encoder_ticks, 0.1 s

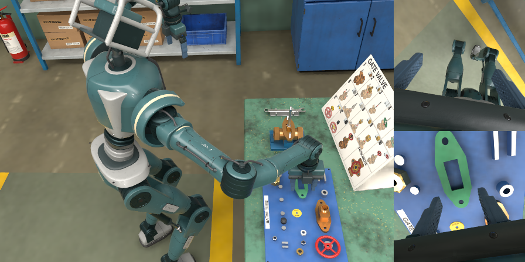R joints 93 82 -110 91 -90 73 -45, 395 -510 37, 0 0 -100, 80 -59 0, 58. L joints 110 48 -78 126 -63 103 -98, 314 161 287, 0 0 -100, 0 -100 0, 110. Torso joints 372. Base. Camera -250 -1054 1196, 31 62 -72, 84 -53 -9
3103,2986,795,3087,1024,2875,1539,58,3300,2594,1156,3480,1331,3218,938,110,372,0,0,2048

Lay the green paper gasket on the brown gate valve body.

3092,2982,790,3083,1023,2859,1541,58,3300,2594,1156,3480,1331,3218,938,110,372,0,0,2048
